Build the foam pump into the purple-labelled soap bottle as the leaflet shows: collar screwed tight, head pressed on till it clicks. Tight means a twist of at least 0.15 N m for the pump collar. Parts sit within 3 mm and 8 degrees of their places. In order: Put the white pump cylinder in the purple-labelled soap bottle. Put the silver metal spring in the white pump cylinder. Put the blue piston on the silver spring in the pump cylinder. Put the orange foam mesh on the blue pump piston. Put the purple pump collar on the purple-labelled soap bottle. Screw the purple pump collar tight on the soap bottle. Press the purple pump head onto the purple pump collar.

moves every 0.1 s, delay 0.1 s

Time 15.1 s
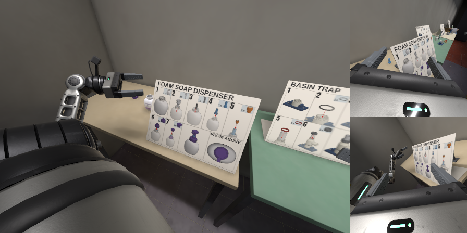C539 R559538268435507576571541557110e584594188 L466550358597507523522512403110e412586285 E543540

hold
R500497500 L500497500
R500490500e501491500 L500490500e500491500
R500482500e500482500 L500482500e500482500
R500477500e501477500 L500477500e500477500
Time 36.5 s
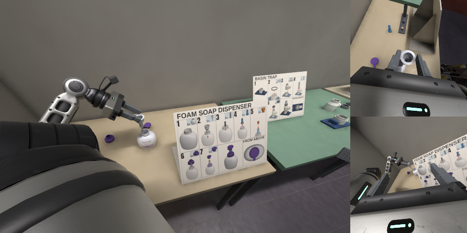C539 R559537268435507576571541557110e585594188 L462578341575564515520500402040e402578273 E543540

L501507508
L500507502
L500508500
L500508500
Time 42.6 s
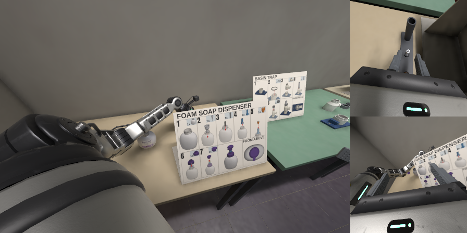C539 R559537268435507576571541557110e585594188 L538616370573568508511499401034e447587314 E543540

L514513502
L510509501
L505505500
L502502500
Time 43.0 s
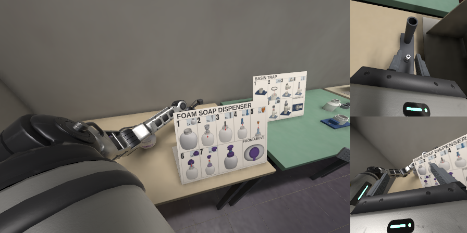C539 R559537268435507576571541557110e585594188 L543621371573568508511499401034e453588314 E543540

hold
L500500500
L500500500500500500474
hold
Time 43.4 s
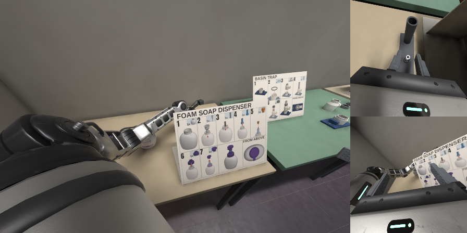C539 R559537268435507576571541557110e585594188 L544621371573568508511500401034e454588314 E543540

hold
hold
hold
L500500500500500500497
L500500500500500500506
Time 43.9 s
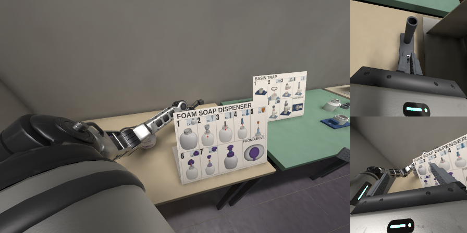C539 R559537268435507576571541557110e585594188 L544621371573568508511500401010e454588314 E543540

hold
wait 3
L500491500
L498480500
L493470497500499501500
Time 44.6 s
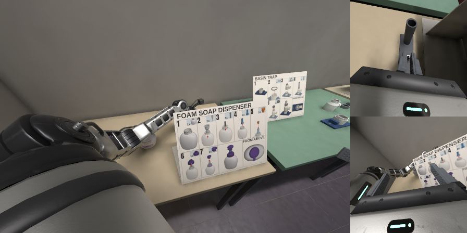C539 R559537268435507576571541557110e585594188 L544618371573568508512500401009e454588315 E543540

L485466492500498501500
L470471485500497500500
L456480479500497500500
L448488477499497501500
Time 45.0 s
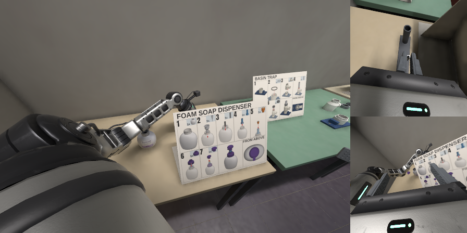C539 R559537268435507576571541557110e584594188 L534606366572568511515500401009e445586315 E543540

L445494478499496502500
L444496478499495501500
L444496478499494501500
L446494477500494501500
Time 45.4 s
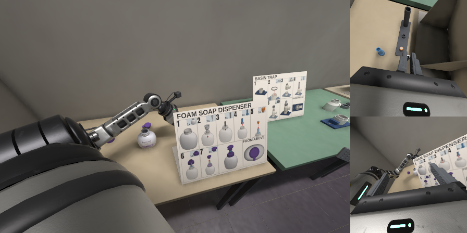C539 R559537268435507576571541558110e585594188 L511602356570569516522500402009e422583304 E543540

L447492475500493501500
L449490472500492500500
L452488469500492499500
L454487469500492499500
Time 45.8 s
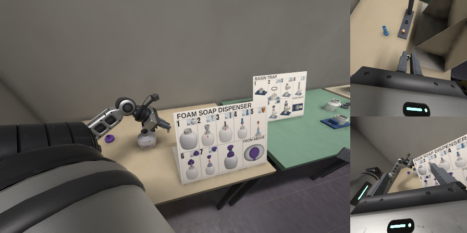C539 R559537268435507576571541558110e585594188 L489598345568569524533500405009e406581284 E543540

L456487471500492499500
L463492482500493499500
L471497493500495499500
L482500500
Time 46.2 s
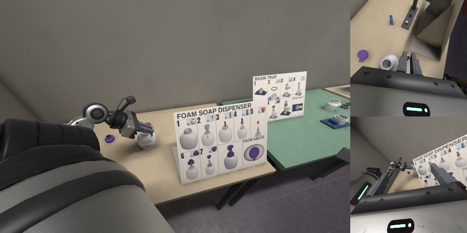C539 R559537268435507576571541558110e585594188 L472593335566568531543500409009e403580259 E543540

L491501502
L496501502
L498501501
hold
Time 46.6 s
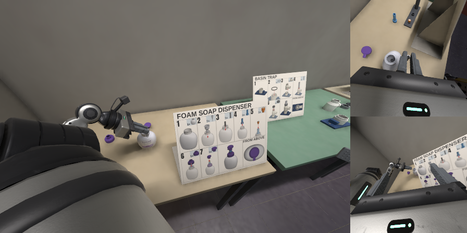C539 R559537268435507576571541557110e585594188 L468593335566568532543500410009e403579256 E543540

hold
L496500508
L492501517
L490501522
L490501522
